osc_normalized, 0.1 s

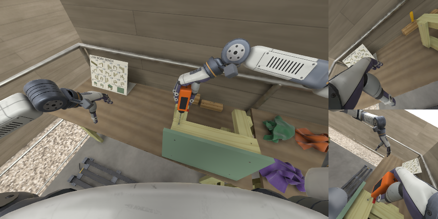R 427 -76 435, -21 14 -97, 26 96 8, 37, tips 11 18 128, 22 69 128, 0 70 132, -10 43 56, -22 41 51. L 443 291 348, 0 0 -100, -97 26 0, 96, tips 15 13 123, 21 -106 124, 4 -106 126, -12 -107 121, -28 -105 102. Base. Head 0 52. Camera 123 0 765, 62 0 -79, 0 -100 0

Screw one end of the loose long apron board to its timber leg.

[0.000, 0.000, 0.000, 0.000, 0.000, 0.000, 0.54, 0.000, 0.000, 0.000, 0.000, 0.000, 0.000, 0.000, 0.000, 0.000, 0.000, 0.000, 0.000, 0.000, 0.000, 0.000, 0.000, 0.000, 0.000, 0.000, 0.000, 0.000, -1.00, 0.000, 0.000, 0.000, 0.000, 0.000, 0.000, 0.000, 0.000, 0.000, 0.000, 0.000, 0.000, 0.000, 0.000, 0.000, 0.000, 0.000, 0.000, 0.000, 0.000]
